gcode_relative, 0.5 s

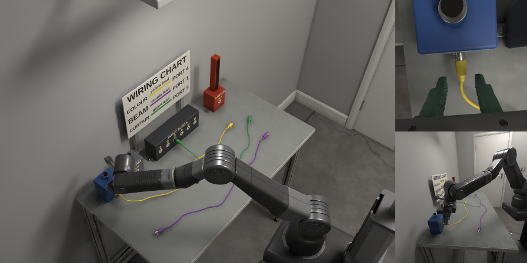R 754 264 81, 26 -3 -97, -12 -99 0, 36. Camera -45 949 1571, 36 -56 -74, -84 -55 1

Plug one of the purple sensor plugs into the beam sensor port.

G91 G1 X-97.3 Y8.3 Z23.8 A0.0 B-0.1 C25.4 S36.2
